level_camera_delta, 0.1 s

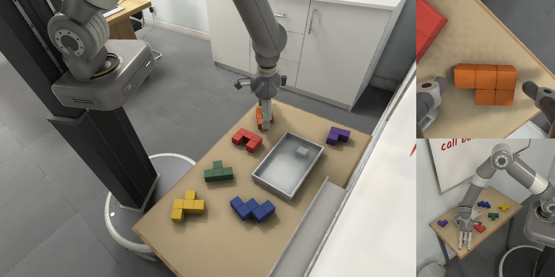R 130 603 654, 0 100 2, 3 -2 100, 105, tips 0 -65 176, 30 122 159, 0 63 178, -30 122 159. Base. Camera 646, -9 74 67, 99 12 0

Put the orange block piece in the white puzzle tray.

R500507500500500500491t500508500i500502498m500492500r500502498 B500500500
